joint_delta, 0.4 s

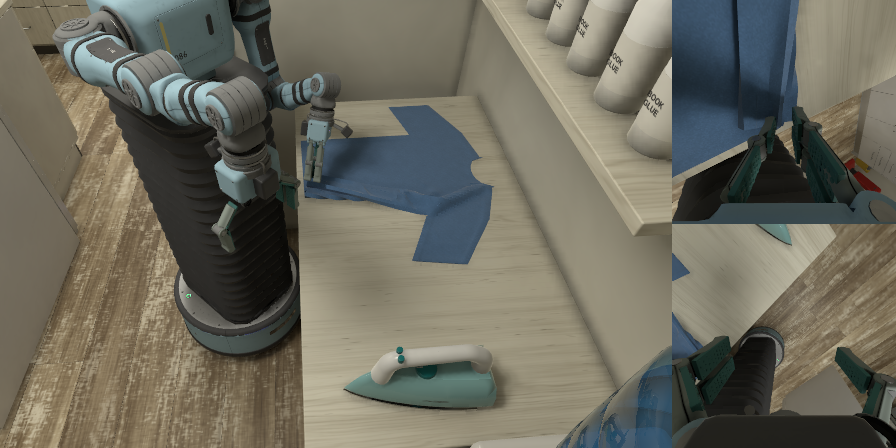R joints 94 4 18 0 -113 -4, 561 -247 328, 0 1 -100, 0 -100 -1, 120. L joints 3 0 121 26 -111 -136, 335 116 54, 16 -42 -90, 48 -76 44, 20. Torso joints 433. Camera 990 -550 911, -43 50 -75, 76 65 0

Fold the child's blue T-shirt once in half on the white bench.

R501500498500500500500 L497490499479502486500
